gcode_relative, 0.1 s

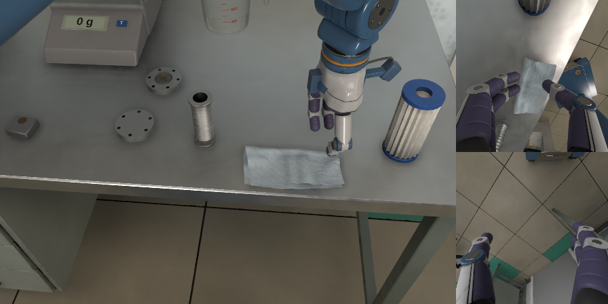R 658 -225 92, 0 0 -100, 0 100 0, 126, tips 0 -75 146, 12 74 147, -12 74 147. L 637 228 66, 1 1 -100, -51 -86 -1, 35, tips 0 25 144, 12 -27 146, -12 -27 146. Camera 252 -32 565, 38 52 -77, 78 -63 -4

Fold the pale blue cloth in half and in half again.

T2 G91 G1 X-0.9 Y0.5 Z0.2 A0.0 B0.0 C-1.0 S40.7
T2 M100 (thumb) 0.0 -5.4 -0.5
T2 M100 (index) 0.0 2.6 0.1
T2 M100 (middle) 0.0 2.4 0.1
